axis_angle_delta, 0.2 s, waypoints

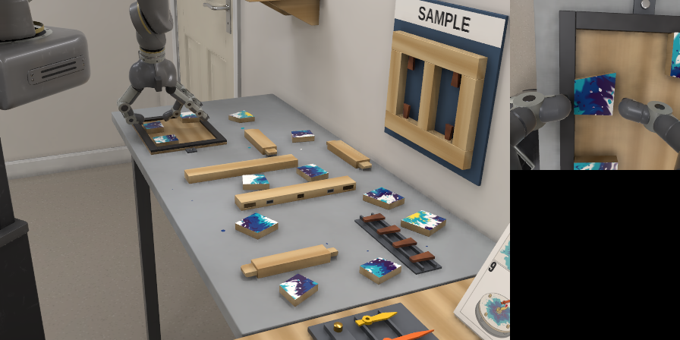R 577 132 855, 17 19 -97, 77 -64 1, 46, tips 0 -36 158, 30 125 157, 0 34 161, -30 124 157. Base. Camera -577 -792 1355, 80 44 -40, 48 -88 0

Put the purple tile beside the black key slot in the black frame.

position: -0.1 -0.1 2.7; rotation: -0.26 0.97 0.03 0.1; gripper: 4.6; thumb: 0.0 0.0 0.0; index: 0.0 0.0 0.0; middle: 0.0 -0.1 0.0; ring: 0.0 0.0 0.0
base: 0.0 0.0 0.0
